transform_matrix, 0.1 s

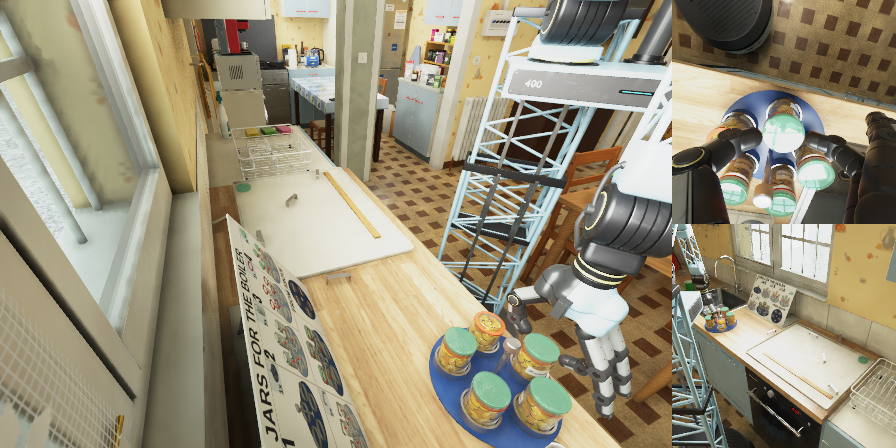R 651 61 100, 0 0 -100, 56 83 0, 53, tips 0 -40 164, 30 110 168, 0 37 165, -30 110 168. Camera 1113 -154 589, -75 -34 -57, -43 90 2
matrix: -0.830 0.558 -0.002 0.651 0.558 0.830 -0.002 0.061 0.000 -0.003 -1.000 0.100; gripper: 0.053; thumb: 0.000 -0.040 0.164; index: 0.030 0.110 0.168; middle: 0.000 0.037 0.165; ring: -0.030 0.110 0.168

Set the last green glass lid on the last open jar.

matrix: -0.830 0.558 -0.002 0.651 0.558 0.830 -0.002 0.060 0.000 -0.003 -1.000 0.112; gripper: 0.054; thumb: 0.000 -0.040 0.163; index: 0.030 0.123 0.158; middle: 0.000 0.038 0.165; ring: -0.030 0.123 0.158
